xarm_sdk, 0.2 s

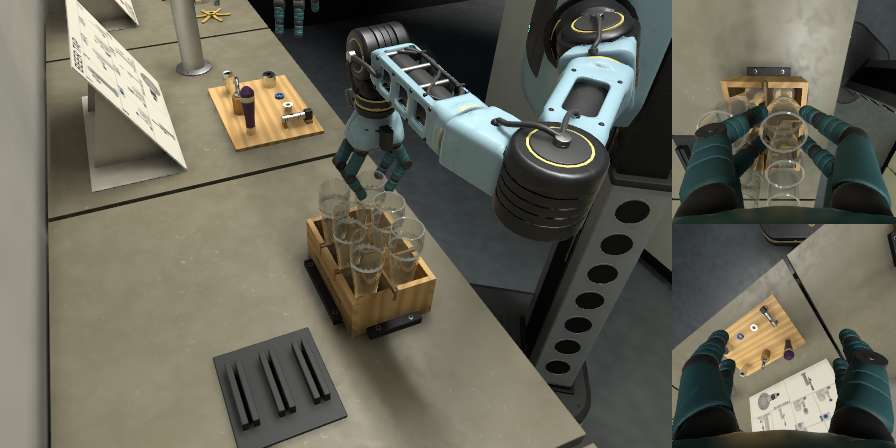R 558 -55 1083, 0 0 -100, 0 100 0, 112, tips 19 -66 131, 19 66 131, -19 66 131, -19 -66 131. L 355 272 957, 0 -1 -100, -83 -56 0, 32, tips 19 23 131, 19 -24 131, -19 -24 131, -19 24 131. Camera 265 959 1486, 16 -73 -67, -98 -21 0
right.set_servo_cartesian([557.8, -55.0, 1082.9, -179.9, -0.1, -180.0])
right.set_gripper_position(850)
right.move_thumb(18.6, -65.9, 131.1)
right.move_index(18.6, 65.7, 131.2)
right.move_middle(-18.6, 65.7, 131.2)
right.move_ring(-18.6, -65.7, 131.2)
left.set_servo_cartesian([355.0, 271.5, 956.6, 179.9, -0.6, -55.8])
left.set_gripper_position(241)
left.move_thumb(19.0, 23.3, 130.6)
left.move_index(18.6, -24.5, 130.9)
left.move_middle(-18.6, -23.9, 130.5)
left.move_ring(-18.6, 23.7, 130.6)

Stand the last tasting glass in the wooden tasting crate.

right.set_servo_cartesian([557.9, -54.4, 1083.0, -179.9, -0.1, -180.1])
left.set_servo_cartesian([355.2, 272.0, 955.9, 179.7, -0.5, -55.8])
left.set_gripper_position(261)
left.move_thumb(19.1, 25.5, 130.6)
left.move_index(18.6, -26.6, 131.0)
left.move_middle(-18.6, -26.0, 130.5)
left.move_ring(-18.6, 25.9, 130.6)
